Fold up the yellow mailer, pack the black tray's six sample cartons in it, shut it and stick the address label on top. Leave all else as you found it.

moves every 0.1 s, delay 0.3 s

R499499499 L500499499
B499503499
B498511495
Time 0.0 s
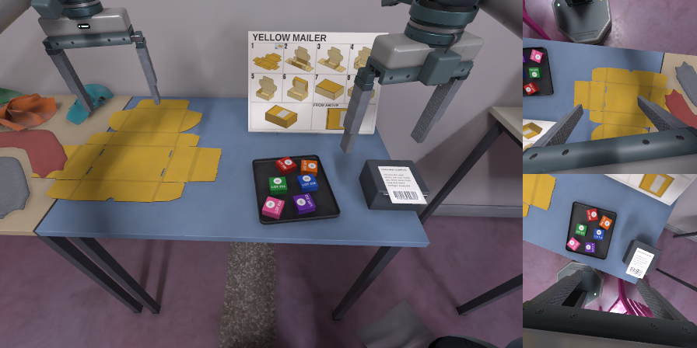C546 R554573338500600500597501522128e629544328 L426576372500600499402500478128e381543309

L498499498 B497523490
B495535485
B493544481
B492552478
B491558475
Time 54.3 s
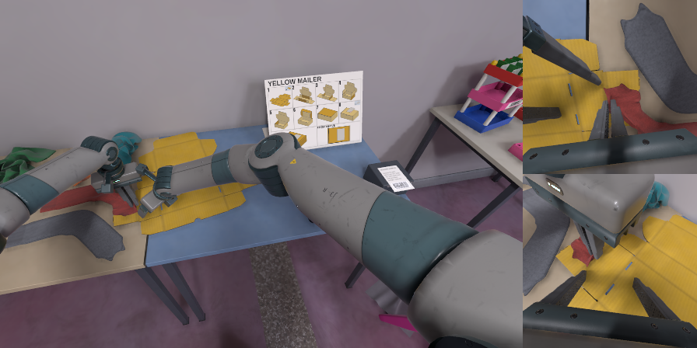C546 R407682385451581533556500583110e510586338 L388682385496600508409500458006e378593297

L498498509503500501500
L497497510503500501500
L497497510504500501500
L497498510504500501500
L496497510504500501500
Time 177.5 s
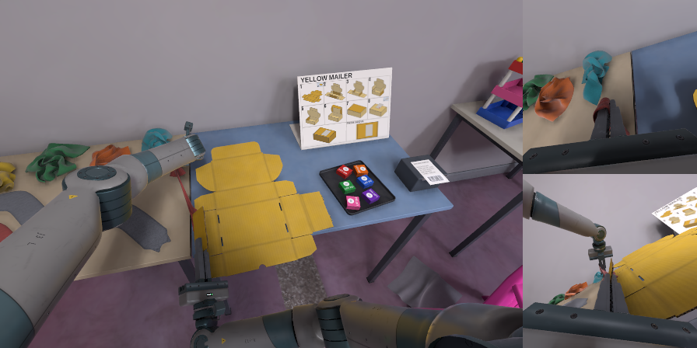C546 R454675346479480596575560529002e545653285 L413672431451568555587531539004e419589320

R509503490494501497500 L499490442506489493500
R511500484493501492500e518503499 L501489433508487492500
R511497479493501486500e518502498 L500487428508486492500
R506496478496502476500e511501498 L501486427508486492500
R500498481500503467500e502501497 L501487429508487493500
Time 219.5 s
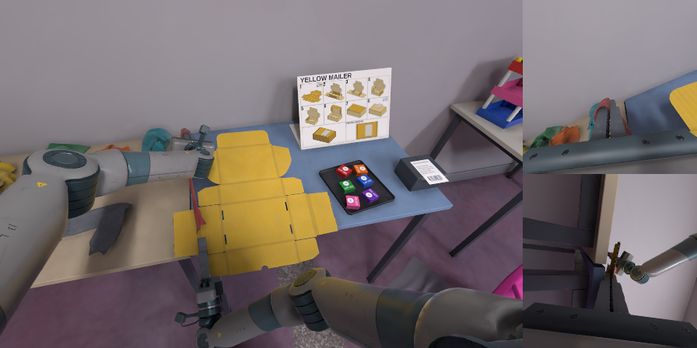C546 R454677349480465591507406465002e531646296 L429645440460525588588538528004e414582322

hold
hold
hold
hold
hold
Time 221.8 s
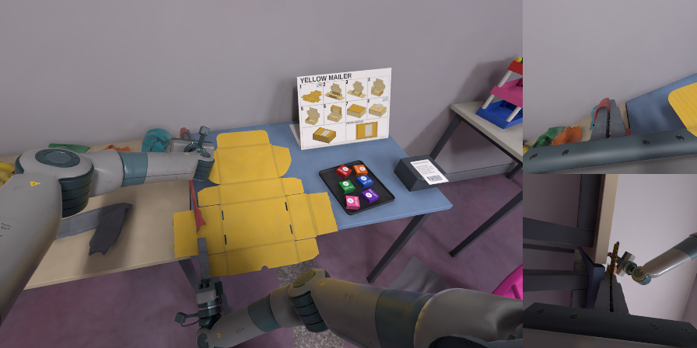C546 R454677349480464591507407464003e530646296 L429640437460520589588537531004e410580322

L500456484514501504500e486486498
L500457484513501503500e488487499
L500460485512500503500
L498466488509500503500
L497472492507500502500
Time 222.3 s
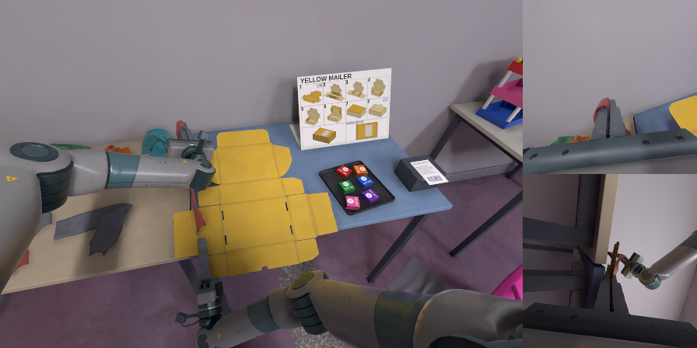C546 R454677349480462590507408463003e529646295 L431627428460503592586535536004e405577321

L497479498
hold
L497488505500501501500
L496490506
hold
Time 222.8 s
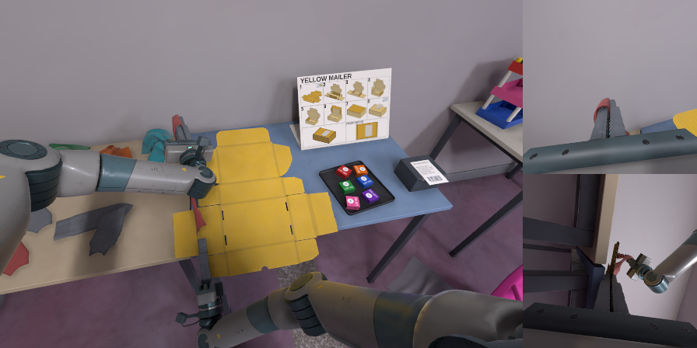C546 R454677349480460590508408461003e529646294 L432616421460489591585532542004e402575320

hold
hold
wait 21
L494499514495501500500
L493509523491501499500
L491522531487501498500
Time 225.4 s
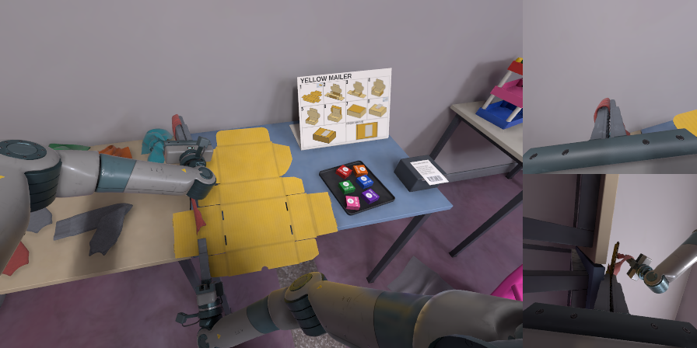C546 R454677348480460590508408461003e529646294 L432616420460488591585532542004e402575320

L490531534484501498500
L489536535482501497500
L489537535482501497500
L490534533484501497500e517501505
L491529530486501498500
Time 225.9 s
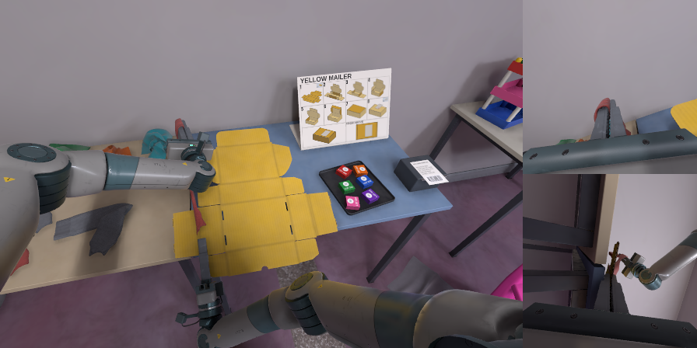C546 R454677349480461590507408462003e529646294 L431627429459503591586535537004e405577320

L491521526488502498500
L491513523491502498500
R497504505 L490503520494502499500
R497505506 L491495519
R497507506 L490490520
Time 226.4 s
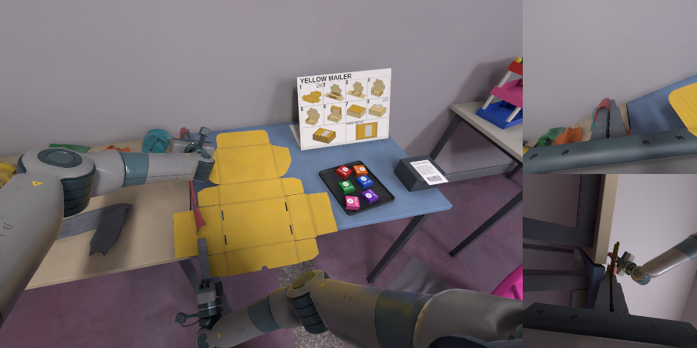C546 R454678349480463591507407464003e530646295 L428643439460523589588538530004e412582322

R497508507 L490488521
L488488523
L487486526
L484481538
L480476550
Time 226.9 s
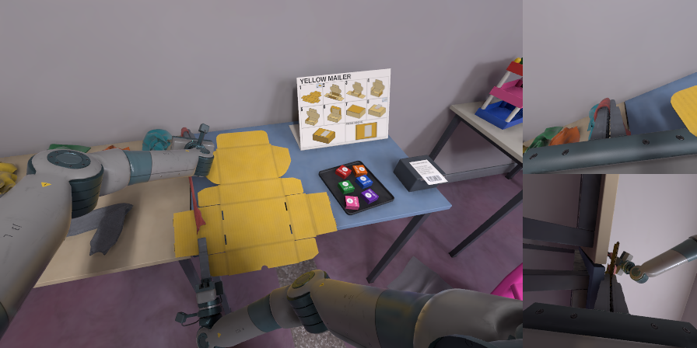C546 R454678350480464591507407465002e529646296 L428644443460525588588537529004e415583324

L477472556
L477472549
hold
R498502503499500499500 L498504503499500500500
hold
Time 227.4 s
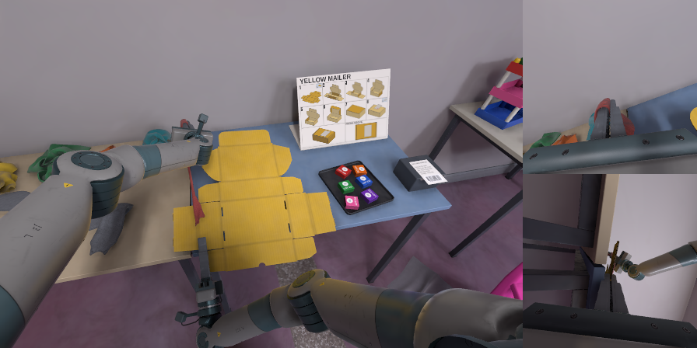C546 R454678351480464591506407465002e529646297 L426641453460524588588536530004e426586325

R498502502501500500500
hold
R498501503
hold
hold
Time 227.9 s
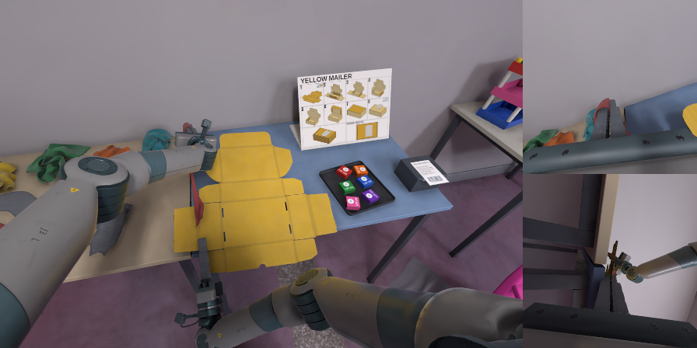C546 R454678349480467592506406467002e531646296 L429645449459523588588535532004e426587323

hold
L491489514
hold
hold
hold
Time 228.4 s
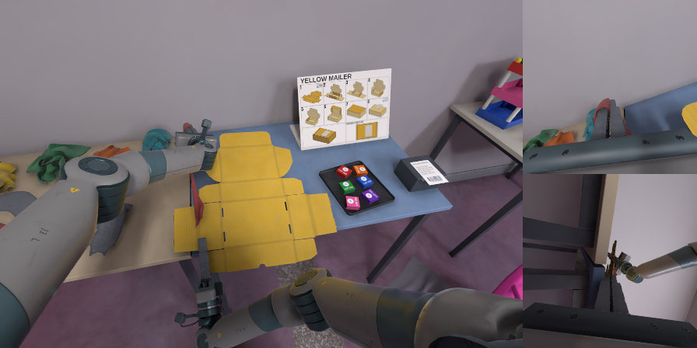C546 R454678349480467592506406467002e531646296 L429645450459523588588535532004e426587323

hold
hold
hold
hold
hold
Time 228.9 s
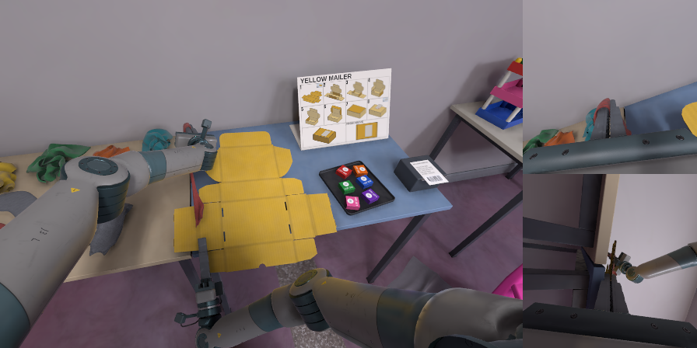C546 R454678349480467592506406467002e531646296 L429645450459523588588535532004e426587323

L492488506499502501500
L494486499500502501500
L495480493502502502500
L498474489504501502500
L499463484509501503500
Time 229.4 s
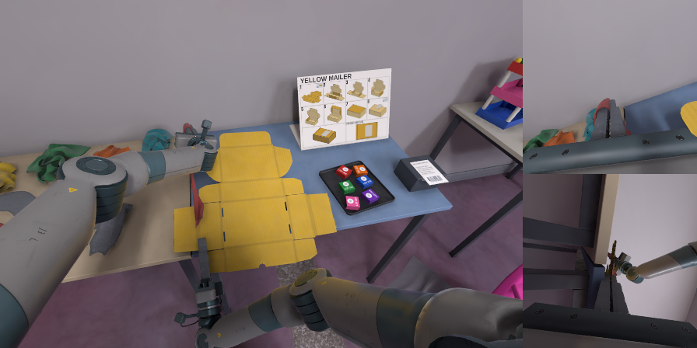C546 R454678349480466592506406467002e531646296 L429644448459522589588534532004e423586323

L500453481512501504500e475478501
L500447480515501504500
L501446479516500504500
L502449479515500504500
L502452480514500504500
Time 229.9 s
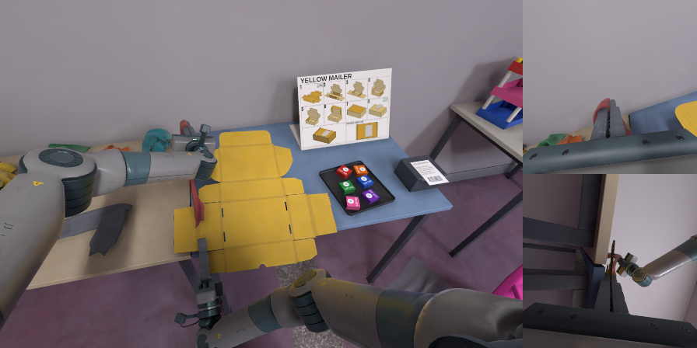C546 R454677349480465591506406465002e531646295 L431631437459507591587533536004e411580322

L501458484512500504500
L500465488510500503500
L499475494
hold
L498487504
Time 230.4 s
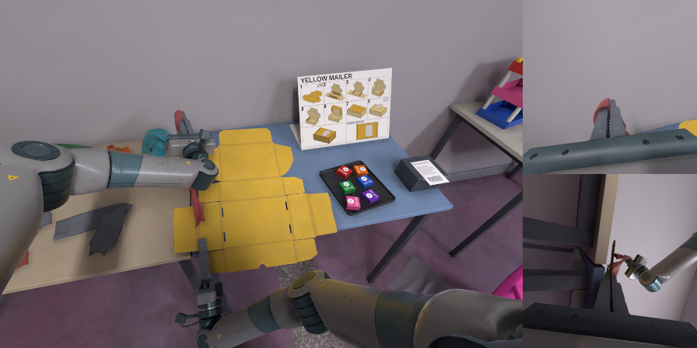C546 R455677348480463591507407463002e530646294 L433616427459488590586529543004e407577321

L498489506500501501500
hold
hold
hold
R498506506 L496493507498500500500
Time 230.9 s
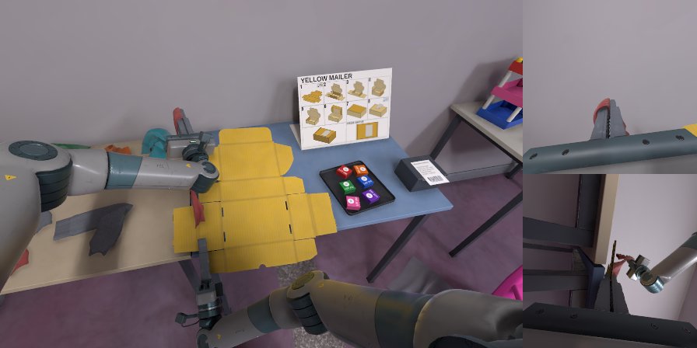C546 R455677348480462590507408463003e530646294 L433613425459483590585528544004e406577320

R498508508 L496496510497500500500
R498510509 L496499513495501500500
R498512510 L495502517494501500500
R498515511 L493504520493501499500
R499517512 L493504523493501499500e504491504
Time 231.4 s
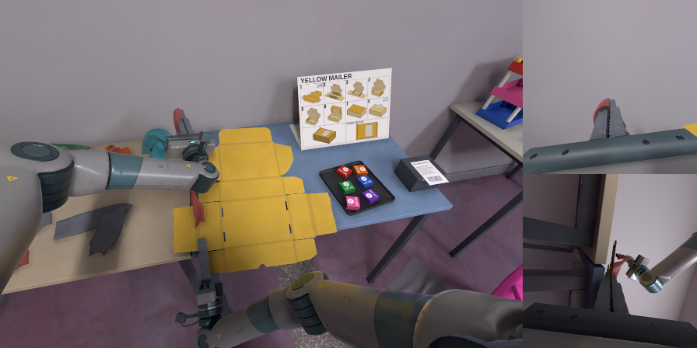C546 R454677349480462590507408462002e530646294 L433614426459484590585528544004e406577321

L492500524494501499500
L492496524495501500500
L492493523
L492488523497500500500
L492486522
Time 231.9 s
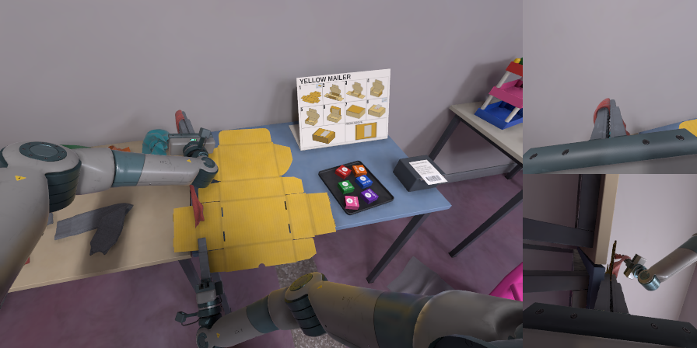C546 R454678350480462590508408463002e528646295 L431618432459491591586530542004e408578323

L491484523
L491483523
L491483523
L491482522
L490482522
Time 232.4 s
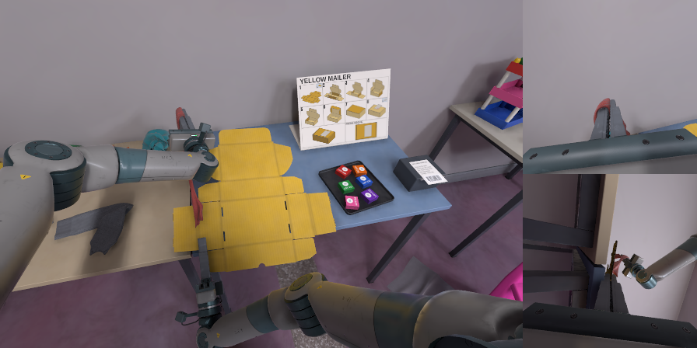C546 R454677350481461590508408462002e528646295 L431618436458492591586529542004e410578324

L490482521
R498517513
hold
hold
hold
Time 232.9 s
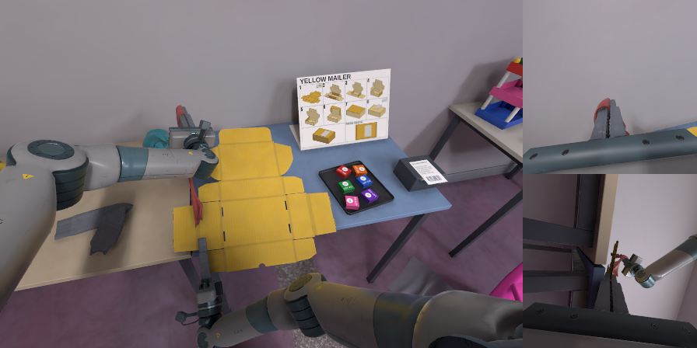C546 R454677350481461590508408461002e528646295 L431617438458492590586529542004e411578324

L490483522
L489482524
L489481525
L488480525
L488479525
L488479525
L489479525
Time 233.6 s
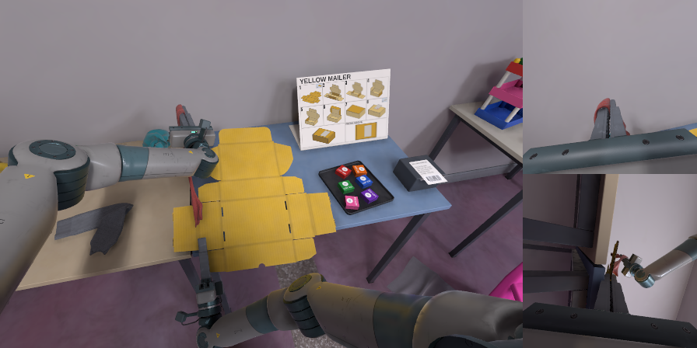C546 R454677350481460590508408461002e527646295 L431617439458492590586529542004e411578324

L489478525
hold
L489478525
hold
L488479524
hold
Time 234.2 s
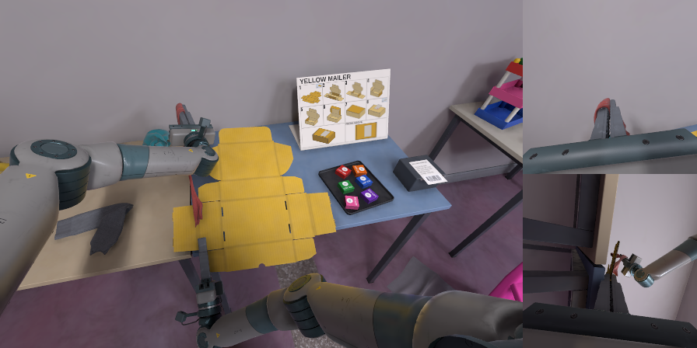C546 R454677351481460590508408461002e527646295 L430616440458492590586528543004e412578325

hold
L489486517496502502500
L491494510
L494506498494502501500
L497518488494501501500
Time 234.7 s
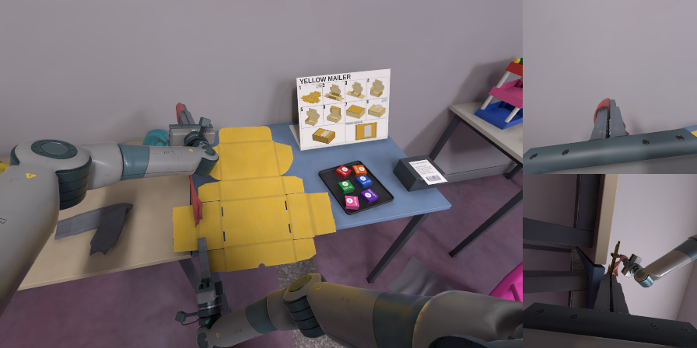C546 R454677351481461590508408461003e527646295 L431616439458492590586528542004e412578325

L500527479493501500500e487501496
R499516513 L502534474494501500500
R499510511 L502538471493503497500
R500504508 L500541469492504493500
R500495504 L498542468491507487500
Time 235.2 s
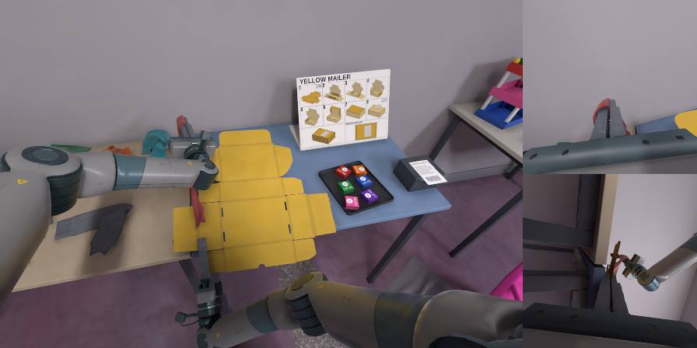C546 R454678350480464591507407465002e529646296 L432626429459497591586531539004e407580322

R501487500500500499500 L497542466491509483500
R502485494498500498500e519502506 L496540463490511481500e456503478
R503486486494500498500e522503503 L497537460490512480500e455501475
R505494477489499498500e524505499 L498535460490512480500e457501473
R505498473487499498500e523507494 L498535462490512480500e460504472
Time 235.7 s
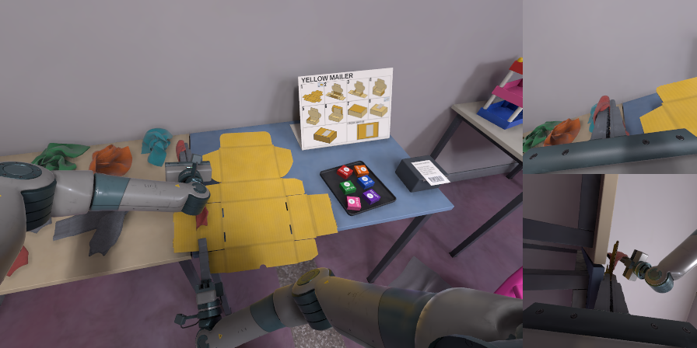C547 R455675347480468593506405469002e535646296 L433645412471516594595518527003e394584312

R505500477488499498500e521508491 L498530470492510484500
R504500483491499498500e517507490 L498522479494507489500
Re510505493 L500512489497504494500
R503499496
hold
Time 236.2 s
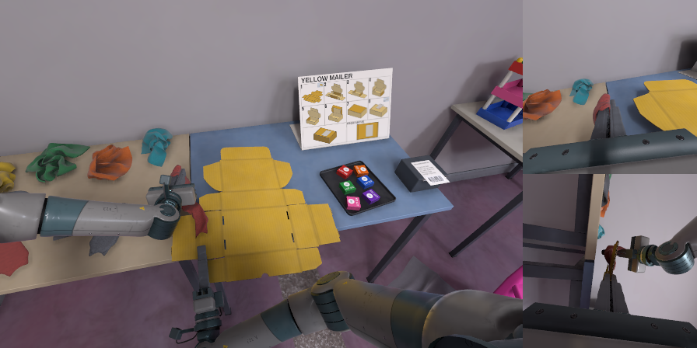C546 R457674338478486597503401487002e546649294 L432659398492533594599495510003e378585302

R501499499
L501499499
hold
hold
hold
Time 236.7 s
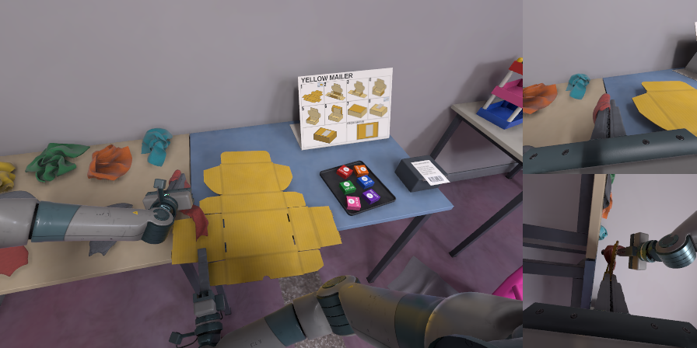C546 R457674337478488597502401488002e547650293 L432660397494534594599493509003e377585300

hold
hold
L502499499
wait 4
R502503499499500500500 L503499500500504496500
R503508498497500499500 L504499500500509492500
R504515498494499498500 L505499501499512489500
R505519498492499498500 L506499500499513489500
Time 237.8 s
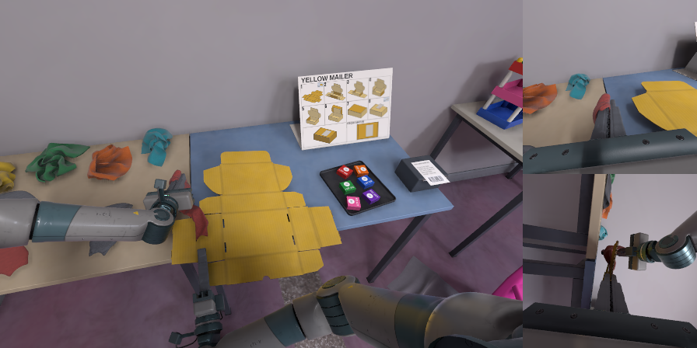C546 R457675337478488597502401488002e547650293 L432660397495534594599492508003e377585300

R506518499492499498500 L507499500499513489500
R506514499493499499536 L507499499499514489500
R504508499 L506499499500514489500
R501503498 L506499499500514488500
R496503494 L507499499500513488500
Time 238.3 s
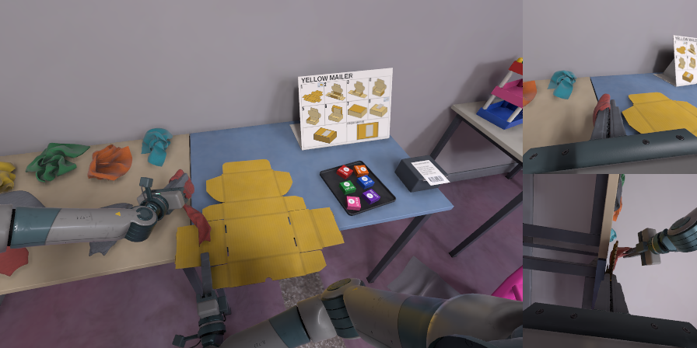C546 R459681337476498597500400498002e550650292 L434660398516534593597477492003e371585295

R491501490 L506499498499513489500
R488500487e486501494 L506498498499511491500
R489500487 L503498498500508493500
R489500488 L504497498500507494500
R490500488 L504498499500506495500
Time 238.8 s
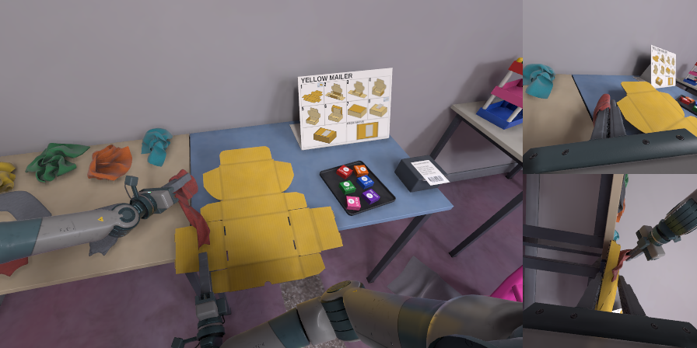C546 R457683335476500597499400500037e549651291 L437660398540530586588460473003e365591286

R492500486 L501499500500505496500
R495499484 L501499499500505495500e503501503
R498499482 L504499499500506495500
R499498482 L506499498500507495500e503481519
R501498481 L505498498500506496500
